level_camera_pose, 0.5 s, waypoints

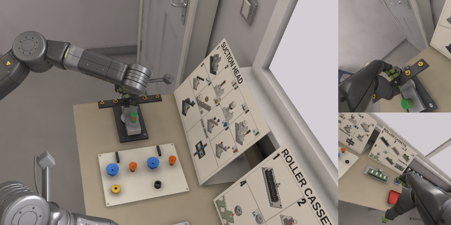R -58 662 238, 0 100 0, 100 0 7, 96, tips 15 -12 123, 21 106 124, 4 106 125, -13 107 122, -28 104 102. L -35 840 805, -3 100 0, 25 1 -97, 23, tips 15 -28 124, 24 -66 125, 6 -65 126, -10 -42 56, -22 -42 51. Base. Camera 954, 8 74 67, 99 -11 0
R486665310500600500600500507096t500500500i500500500m500500500r500500500l500500500 L491710451497600500525501403023t500500500i500500500m500500500r500500500l500500500 B500500500

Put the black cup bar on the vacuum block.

R485665310 L492713451497600500525501403008t502482494i499509498m500510497
